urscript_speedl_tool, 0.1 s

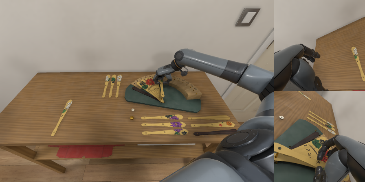R 148 498 547, 0 100 0, -95 0 31, 6, tips 17 30 107, 25 60 109, 6 45 66, -13 42 59. L -487 272 206, 0 100 0, 42 0 -91, 96, tips 17 13 122, 29 -106 123, 6 -107 125, -18 -107 121. Base. Head -25 46. Camera 567, 0 72 70, 100 0 0

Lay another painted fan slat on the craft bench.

speedl(in_tool([0.005, 0.000, -0.026, 0.00, 0.00, 0.00]), a=5) # right
rq_move(255) # right
set_thumb([0.000, 0.000, 0.000]) # right
set_index([0.000, 0.000, 0.000]) # right
set_middle([0.000, 0.000, 0.000]) # right
set_ring([0.000, 0.000, 0.000]) # right
speedl(in_tool([0.000, 0.000, 0.000, 0.00, 0.00, 0.00]), a=5) # left
rq_move(0) # left
set_thumb([0.000, 0.000, 0.000]) # left
set_index([0.000, 0.000, 0.000]) # left
set_middle([0.000, 0.000, 0.000]) # left
set_ring([0.000, 0.000, 0.000]) # left
set_base([0.000, 0.000, 0.00])
set_head([0.00, 0.00])
